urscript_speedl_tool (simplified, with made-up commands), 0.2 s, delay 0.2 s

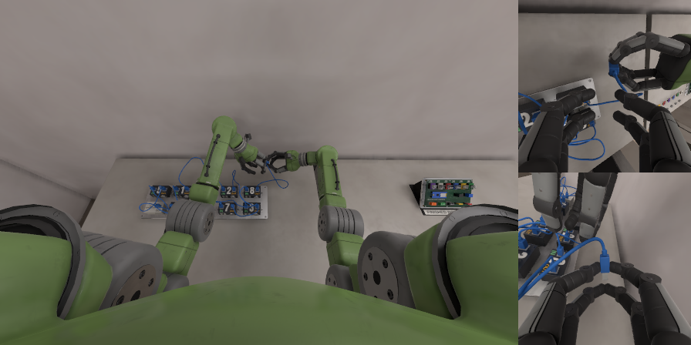R 52 696 444, -85 49 18, 1 -34 94, 6, tips 18 -10 145, 18 12 146, -18 4 145, -18 -5 145. L -3 656 393, 45 89 -9, 87 -46 -18, 27, tips 18 21 146, 18 -21 147, -18 -21 146, -18 21 147. Base. Head 0 60. Camera 839, 0 87 49, 100 0 0

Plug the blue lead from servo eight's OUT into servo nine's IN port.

right: speedl(in_tool([0.000, 0.000, 0.000, 0.00, 0.00, 0.00]), a=5)
right: rq_move(255)
right: set_thumb([0.000, 0.000, 0.000])
right: set_index([0.000, 0.000, 0.000])
right: set_middle([0.000, 0.000, 0.000])
right: set_ring([0.000, 0.000, 0.000])
left: speedl(in_tool([0.003, 0.000, 0.003, 0.00, 0.00, 0.00]), a=5)
left: rq_move(200)
left: set_thumb([0.000, 0.000, 0.000])
left: set_index([0.000, 0.000, 0.000])
left: set_middle([0.000, 0.000, 0.000])
left: set_ring([0.000, 0.000, 0.000])
set_base([0.000, 0.000, 0.00])
set_head([0.00, 0.00])
